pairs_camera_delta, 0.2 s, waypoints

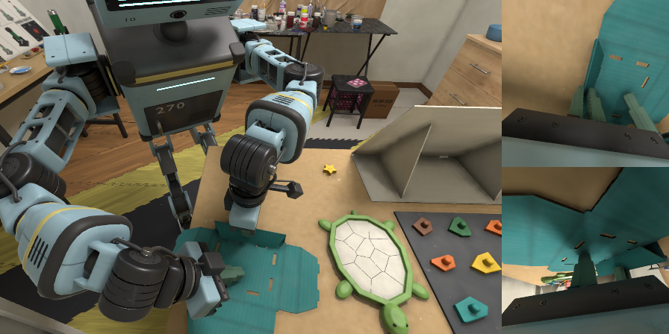R -29 215 467, 61 29 74, -48 -61 63, 0. L -6 137 517, -2 71 71, -21 69 -70, 9. Base. Camera 1300, 2 -71 -70

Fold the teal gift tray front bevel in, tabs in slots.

R: position x=+0 y=+8 z=+10 rotation rx=+0.4 ry=-0.9 rz=+0.5 | L: position x=+0 y=+7 z=+6 rotation rx=+0.5 ry=+0.1 rz=+0.0 grip=-3 | base forward=+0 left=+0 turn_left=+0.0
